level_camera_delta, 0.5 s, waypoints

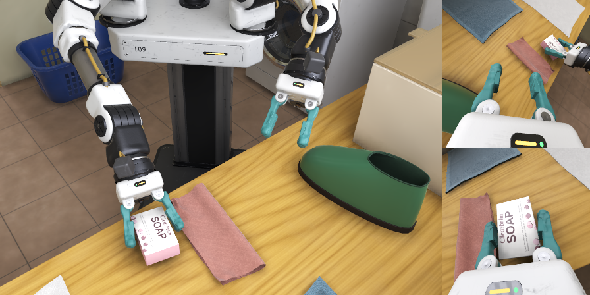R -105 568 439, 36 53 -77, -91 0 -42, 65. L 107 451 547, -32 62 -72, -91 0 41, 45. Camera 1467, 0 66 75, 100 -1 0

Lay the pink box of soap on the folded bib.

R501479510500500500490 L500500501
